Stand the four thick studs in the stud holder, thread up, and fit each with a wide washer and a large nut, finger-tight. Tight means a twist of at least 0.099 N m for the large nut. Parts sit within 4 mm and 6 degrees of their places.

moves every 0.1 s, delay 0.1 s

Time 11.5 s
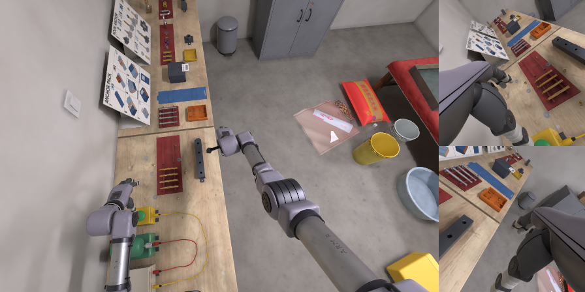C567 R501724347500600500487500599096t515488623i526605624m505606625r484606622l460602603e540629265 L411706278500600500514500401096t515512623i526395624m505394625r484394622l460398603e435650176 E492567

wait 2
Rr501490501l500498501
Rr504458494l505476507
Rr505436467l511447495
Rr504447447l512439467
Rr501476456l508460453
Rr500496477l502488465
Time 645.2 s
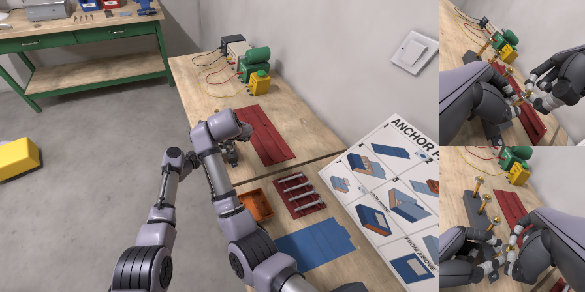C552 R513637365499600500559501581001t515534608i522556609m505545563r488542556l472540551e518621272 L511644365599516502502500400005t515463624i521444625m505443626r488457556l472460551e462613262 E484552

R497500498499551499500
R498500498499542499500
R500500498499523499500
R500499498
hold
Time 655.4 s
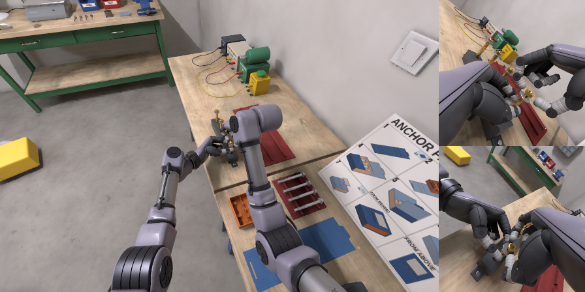C552 R512637365501600501434500575013t515527608i523566609m505544574r489540566l473538560e537626278 L511644366599516502502500400004t515463624i521444625m505443625r488457556l472460551e462613262 E484552

R498499501499452501500
R498500500499453501500
R498500500499455500500
R499499500499462500500
R499498500499479501500
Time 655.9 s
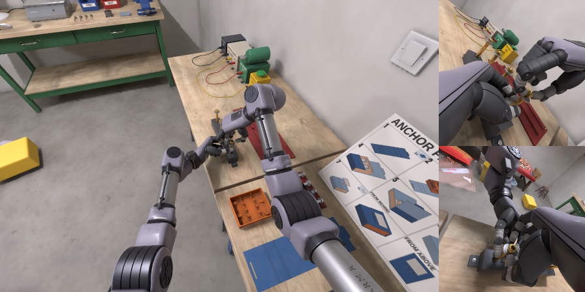C552 R511638366500600501400500496013t515527608i523566609m505544574r489540566l473538560e543609293 L511644366599516502502500400004t515463624i521444625m505443625r488457556l472460551e462613262 E484552

hold
R501501499
hold
hold
hold
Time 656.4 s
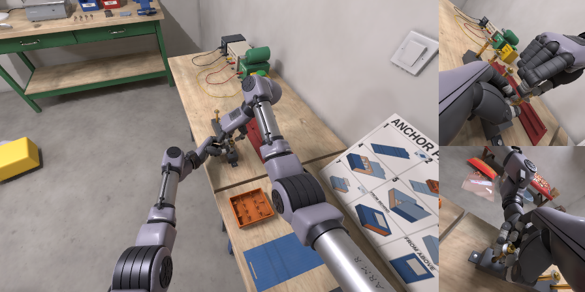C552 R511637366499600500403499478013t515527608i523566609m505544574r489540566l473538560e543601297 L511644366599516502502500400004t515463624i521444625m505443625r488457556l472460551e462613262 E484552

Rt501504500i500496500
hold
Ri499495500
Rt500502500i500495500
Ri500495500
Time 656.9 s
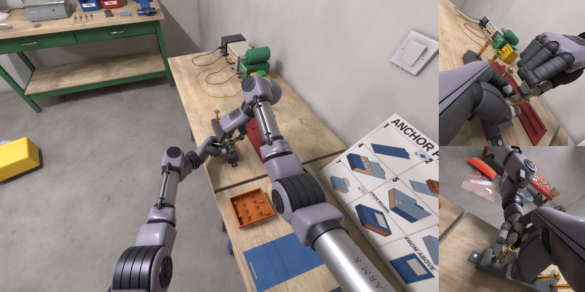C552 R511637366499600500403499478007t516531608i522561609m505544574r489540566l473538560e543601297 L511644365599516502502500400004t515463624i521444625m505443625r488457556l472460551e462613262 E484552

Rt500502500i500495500
Rt500503500i500500501
Rt500503501i500501500
Rt500499500i500499499
Rt500502499i499494497m500500499r500500499l500500499
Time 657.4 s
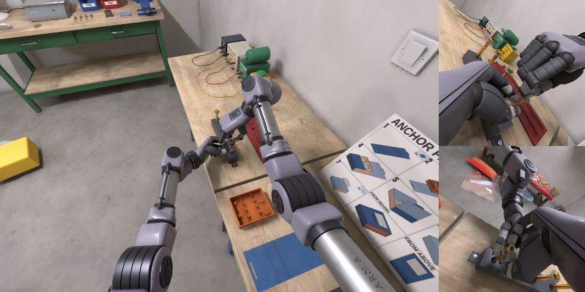C552 R511637366499600500403499478003t516533608i522559610m505544574r489540566l473538560e543601297 L511644365599516502502500400004t515463624i521444625m505443625r488457556l472460551e462613262 E484552

Rt500505497i499491496m500500497r500500497l500500497
Rt501507497i499491496
R500500500500514500500t501507497m500500497r500500497
R501500500500533499500t502508497m500500497r500500497l500500498
R502501498500545500500m500500497l500500498
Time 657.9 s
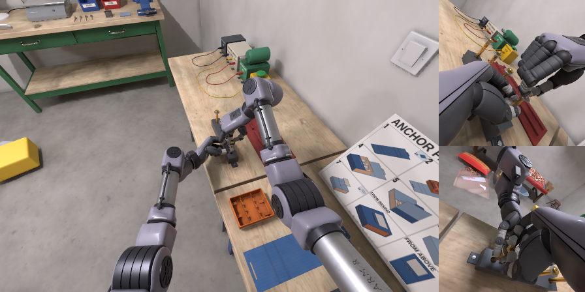C552 R511637366500600500400500493001t515533608i522555609m505544570r489540563l473538557e543604295 L511644366599516502502500400004t515463624i521444625m505443625r488457556l472460551e462613262 E484552

R502501498500549500500i499493496m500500497r500500497l500500498
R501501498500552500500m500500497r500501497l500500498
R501501498500553500500m500500497l500501498
R501501498500553500500m500500497r500501497l500501498
R501500498500553500500
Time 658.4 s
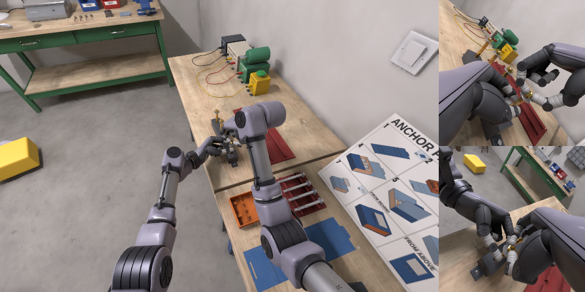C552 R512637366499600500437500578001t514534608i522556609m505544566r488541558l473538553e538625280 L511644365599516502502500400004t515463624i521444625m505443625r488457556l472460551e462613262 E484552

R500500497500552499500m500501498r500501498l500501498
R500501497500552498500
R499501497500554498500
R498501497500553498500
R498501497500553499500
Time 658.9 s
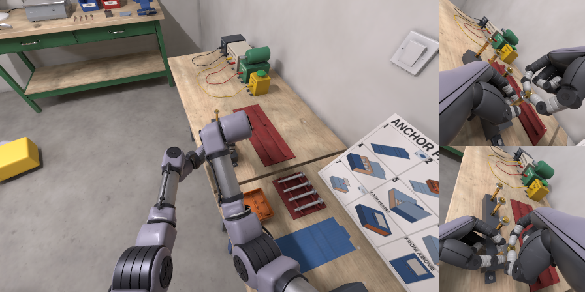C552 R512637365499600500531500595001t515535608i522557609m505545563r488542556l472539551e521625270 L511644365599516502502500400004t515463624i521444625m505443625r488457556l472460551e462613262 E484552

R498500497499554499500
R497500497499553499500
R497500498499550499500
R497500497499543499500
R498500497499524499500
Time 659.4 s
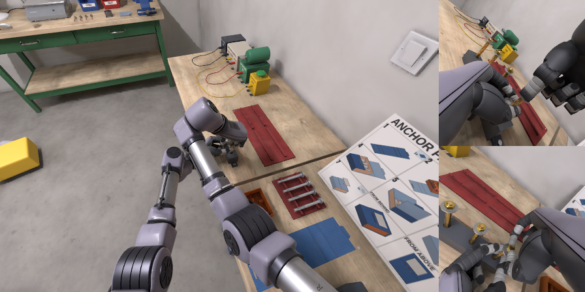C552 R511637364499600501596500528001t515535608i522557609m505545563r488542556l472539551e515608280 L511644366599516502502500400004t515463624i521444625m505443625r488457556l472460551e462613262 E484552

Lm500509496
R499500498499501500500
hold
hold
Rt501504498i499494497r500501500
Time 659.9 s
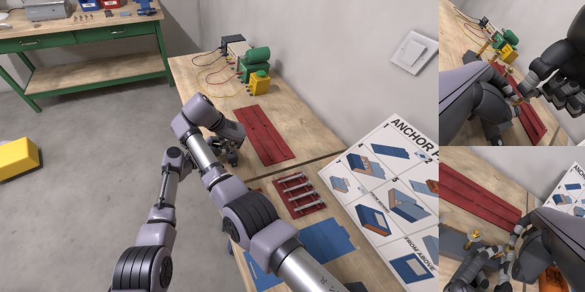C552 R512637364500600500599500514001t515535608i522557609m505545563r488542556l472540551e515600285 L511644365599516502502500400004t515463624i521445625m505443625r488457556l472460551e462613262 E484552

Rt500501500i500498500r500501500
Rt500499500i500501500r500499500
Rr500499500
Rt500499499i500501499
Rt500499500
Rt500496500i500503500
Rt500494501i501507500m500499504r500499504l500499503
Ri501508499m500499507r500499505l500499504
Ri500505500m500498507r500500507l500499505
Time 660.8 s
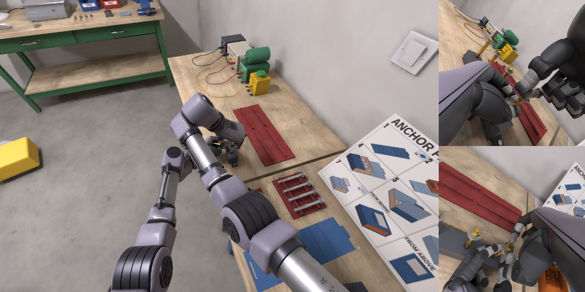C552 R511637364500600500599500515010t515529608i522563610m505544565r488541558l473539553e515600285 L511644366599516502502500400004t515463624i521444625m505443625r488457556l472460551e462613262 E484552

Ri500501500m500500506r500499506l500499505
Rm500500504l500499504
R500500500500494500500i500499500m500501503r500499503
R500501501500476500500
R501501500500460500500m500500501l500500501
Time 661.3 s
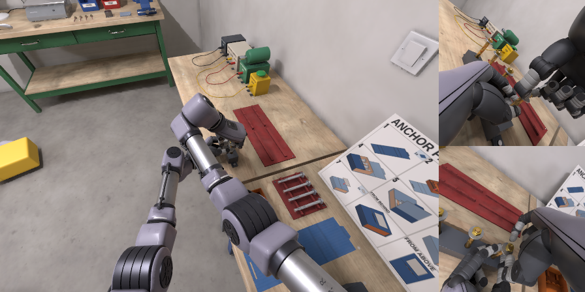C552 R511637364500600500597500523013t515527609i523566609m505544573r489540565l473538559e515602284 L511644366599516502502500400004t515463624i521444625m505443625r488457556l472460551e462613262 E484552

R502501499500451500500
R502500501500449500500
R501500501501448500500
R501500501501448500500
R501501501500447500500
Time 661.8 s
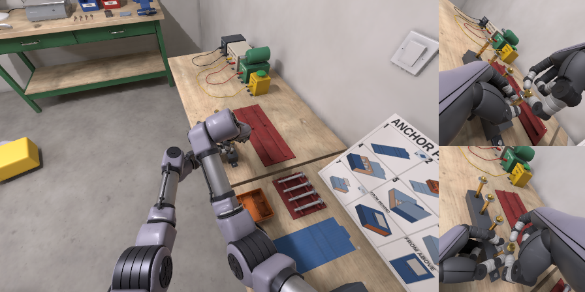C552 R512637364500600500539500592013t515527609i523566609m505543574r489540566l473538560e518622271 L510644365599516502502500400004t515463624i521444625m505443625r488457556l472460551e462613262 E484552

R500500502500449500500
R500500502500448500500
R499500502500447501500
R499500502500447501500
R499499501499448501500
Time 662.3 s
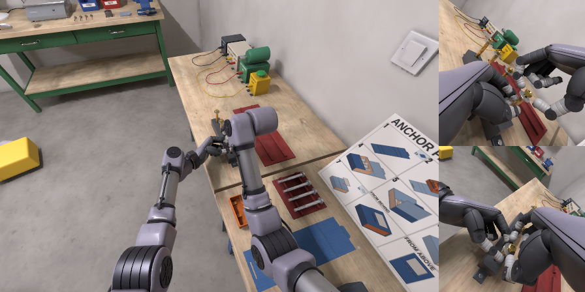C552 R512637365501600501445500583013t515527609i523566609m505543574r489540566l473538560e532627275 L511644366599516502502500400004t515463624i521444625m505443625r488457556l472460551e462613262 E484552

R498500501499447501500
R499500502499448501500
R499500501499449501500
R499499500499452501500
R499499499499469501500
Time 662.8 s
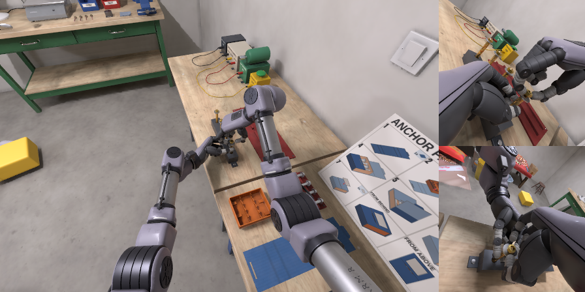C552 R511638366500600501400500501013t515527609i523566609m505543574r489540566l473538560e543613291 L511644366599516502502500400004t515463624i521444625m505443625r488457556l472460551e462613262 E484552

R499499499499487500500
hold
hold
Rt500501500i500499500
Rt500504500i499496500
Rt500505500i499495500
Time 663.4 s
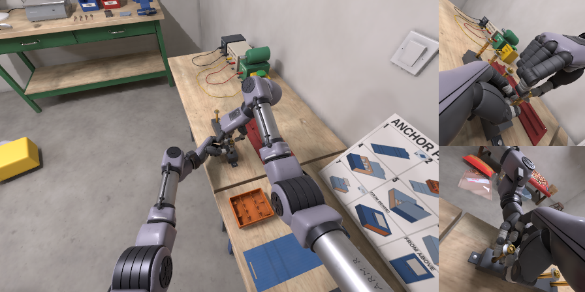C552 R511637366500600500402500481013t515527609i523566609m505543574r489540566l473538560e543602296 L511644366599516502502500400004t515463624i521444625m505443625r488457556l472460551e462613262 E484552

Li499510496
Ri499495500
Rt500502500i499495500
Rt500502500
Rt500503500i499495500
